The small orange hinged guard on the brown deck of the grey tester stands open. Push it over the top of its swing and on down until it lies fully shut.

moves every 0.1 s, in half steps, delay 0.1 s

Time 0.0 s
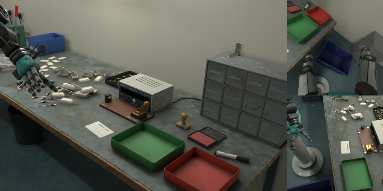C525 R422601480567563461484460410106t500436622i519562623m500562623r481562623

hold
R511506514500498502500
R528514535503494505500
R544522554504490509500
R556528568506486511500
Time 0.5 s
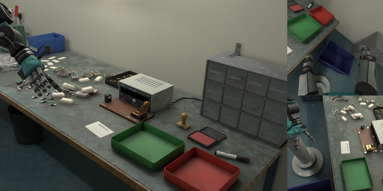C525 R426603485566565464488461409106t500436622i519562623m500562623r481562623

R564530576506486511500
R564530578506486511500
R564532580506486511500
R564532578508488510500
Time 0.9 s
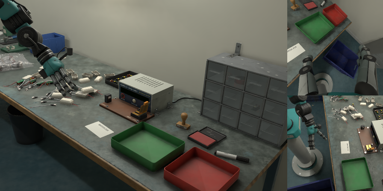C525 R440610502563573473501465406106t500436622i519562623m500562623r481562623

R564532576508488510500
R564532578508486510500
R564532576508486509500
R564532576508486509500
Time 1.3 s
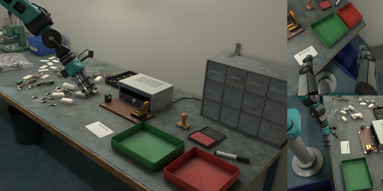C525 R454617519559579484513471405106t500436622i519562623m500562623r481562623

R564534578506486511500
R564534578508486509500
R562534577508486509500
R564534576508484509500
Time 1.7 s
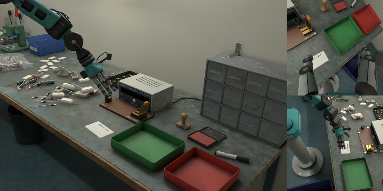C525 R468625537554584494524477406106t500436622i519562623m500562623r481562623

R564534576508482509500
R564534576508480509500
R564536576508478509500
R564536576508476507500
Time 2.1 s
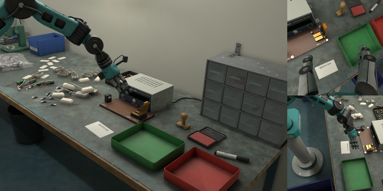C525 R482633554548588505539484409106t500436622i519562623m500562623r481562623

R561536575508472507500
R563538574507468505500
R557534563505468503500
R544530552502470502500
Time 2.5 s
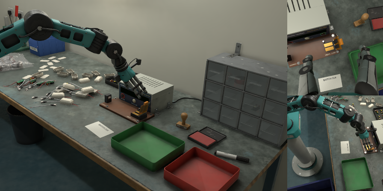C525 R495641571541589519558491419106t500436622i519562623m500562623r481562623

R532522536502474500500
R522514524502478498500
R513508514502486498500
hold
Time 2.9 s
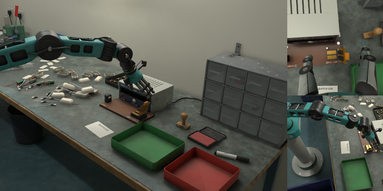C525 R501645578536589527572491431106t500436622i519562623m500562623r481562623

hold
hold
R500502500
R503516497
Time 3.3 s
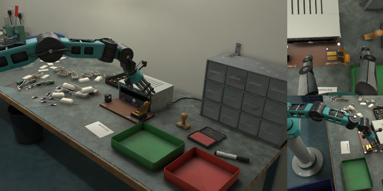C525 R501646579536589527573491432106t500436622i519562623m500562623r481562623

R507534496
R502546500
R493548508
R480536521
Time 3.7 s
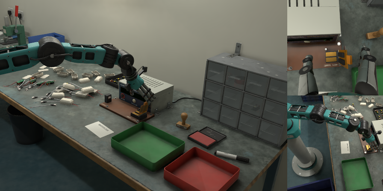C525 R502653579536589527573491432106t500436622i519562623m500562623r481562623

R466522534
R459508539498502500500
R457502540
R457504540500500500500
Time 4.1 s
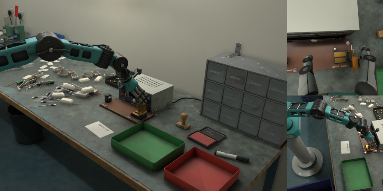C525 R494658586537589526572491431106t500436622i519562623m500562623r481563623

R459510539
R461520537
R466528534
R475532526
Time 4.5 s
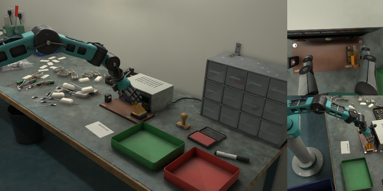C525 R485661594537589527572491431106t500436622i519562623m500562623r481563623

R483532516
R490528510
R493522506
R497518503
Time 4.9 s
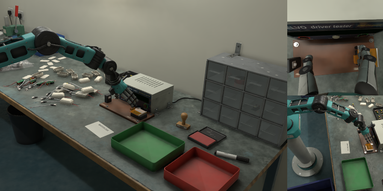C525 R482667597537589527572491431106t500436622i519562623m500562623r481563623

R498514500
R500514500
R500512498r500496502
Rr500495502
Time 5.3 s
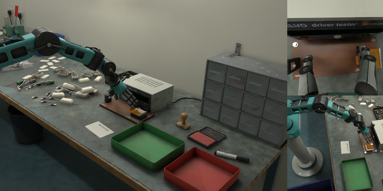C525 R482668598538589526572490432106t500436622i519562623m500562623r481567621

Rr500494503
R501506496r500493503
R501492496r500492503
R499472494r500492503
R497448486
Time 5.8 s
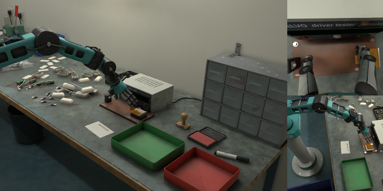C525 R482667598537589526572490432106t500436622i519562623m500562623r481562623

R495430478r500501500
R494430471r500503499
R491434467
R491448469r500502499
